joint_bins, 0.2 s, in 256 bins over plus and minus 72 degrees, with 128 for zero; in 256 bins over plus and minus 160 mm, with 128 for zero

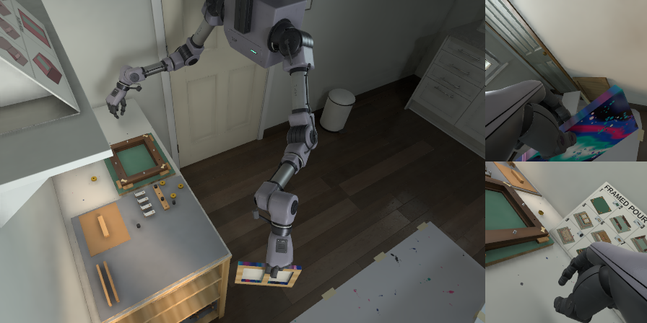R joints 7 29 79 45 -48 -26, 517 -453 89, 8 0 -100, 97 24 8, 8, tips 15 30 124, 22 63 126, 5 43 74, -11 40 66, -27 38 59. L joints 23 39 63 15 -57 34, 538 668 211, 3 2 -100, -71 -70 -4, 7, tips 15 -35 124, 21 -57 125, 5 -57 125, -12 -43 56, -28 -39 51. Torso joints 709. Base. Camera 925 866 1142, -49 -47 -73, -75 66 8

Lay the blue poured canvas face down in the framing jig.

128 128 128 128 128 128 23 128 128 128 128 128 128 128 128 128 128 128 128 128 128 128 128 128 128 128 128 128 0 128 128 128 128 128 128 128 128 128 128 128 128 128 128 128 128 134 104 136
